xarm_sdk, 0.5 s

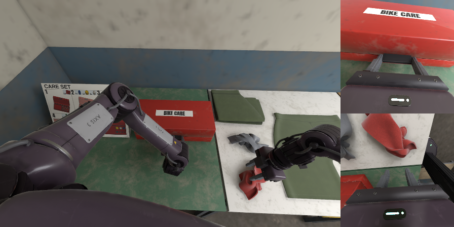R 407 -238 133, -7 24 -97, -96 -26 0, 44. L 497 118 60, 83 22 -51, 26 -97 0, 80. Base. Head 17 52. Camera 128 20 758, 59 18 -79, 30 -96 0
right.set_servo_cartesian([406.7, -238.0, 133.0, 179.9, 14.7, -74.8])
right.set_gripper_position(338)
left.set_servo_cartesian([496.6, 117.7, 60.4, 179.8, -59.3, 15.0])
left.set_gripper_position(617)
base.move(0.0, 0.0, 0.0)
head.move(17.2, 51.7)

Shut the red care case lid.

right.set_servo_cartesian([406.9, -237.8, 132.9, 179.9, 14.7, -74.8])
left.set_servo_cartesian([496.4, 117.6, 55.7, 179.8, -58.7, 15.1])
left.set_gripper_position(527)
